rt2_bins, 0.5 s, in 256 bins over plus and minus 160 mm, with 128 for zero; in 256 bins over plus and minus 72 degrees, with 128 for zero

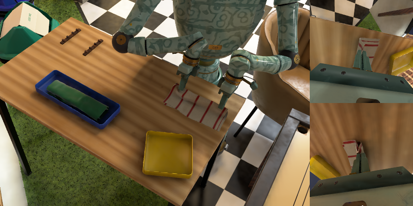R 330 -151 54, 24 -15 -96, -80 52 -28, 2. L 431 5 57, 24 -17 -96, 80 -53 29, 2. Base. Camera 1356 -364 1127, -65 7 -75, 2 100 7

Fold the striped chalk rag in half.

0 106 142 106 124 121 128 208 107 142 107 123 121 128 208 128 128 128
